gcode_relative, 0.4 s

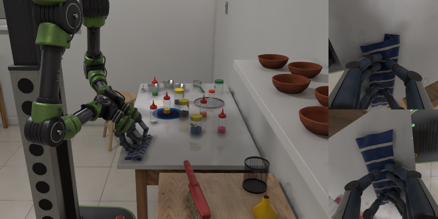R 278 -32 20, 33 3 -94, -93 17 -32, 8, tips 0 -13 146, 12 12 146, -12 13 147. L 292 55 20, 32 2 -95, 93 -16 32, 8, tips 0 13 146, 12 -12 147, -12 -11 146. Base. Camera 507 -1347 728, -7 93 -37, 100 7 -1

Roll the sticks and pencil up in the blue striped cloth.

T1 G91 G1 X-6.3 Y0.8 Z-1.3 A0.0 B0.0 C0.0 S8.9
T2 G91 G1 X-4.0 Y0.8 Z-0.7 A0.0 B0.0 C0.0 S7.9
